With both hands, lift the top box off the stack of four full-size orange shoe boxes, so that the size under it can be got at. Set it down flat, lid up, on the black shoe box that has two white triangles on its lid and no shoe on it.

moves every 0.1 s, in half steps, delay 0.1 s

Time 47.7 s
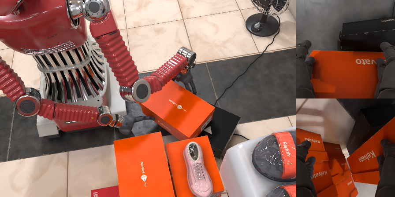C558 R468825404575566494536467587126t518426647i518574647m482574647r482426647e354743404 L515820460490599487575499434126t518574647i518427647m482426646r482574646e463743413

Le440538547
Le443536550
Lm500504502e447532556
Le450526559
Rm500518491 L486502484r500493503e455522561
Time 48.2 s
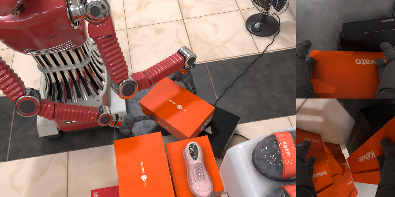C558 R468825404575566494536467587126t518426647i518574647m482574646r482426647e354743404 L515820460490599487575499434126t518574647i518427647m482425646r482574646e450753428

Le458520564
Le463516565
Le468510568
Le472506568
Le475504571
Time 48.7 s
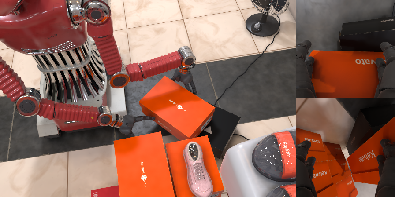C558 R468825404575566494536467587126t518426647i518574647m482574647r482426647e354743404 L515820460490599487575499434126t518574647i518427647m482425647r482573647e442756447

Ri500508495 Lr500494502e480502574
Lm500505501e486498572
Le490494573
Le495490573
Ri500507497 Lm500505502e499486574
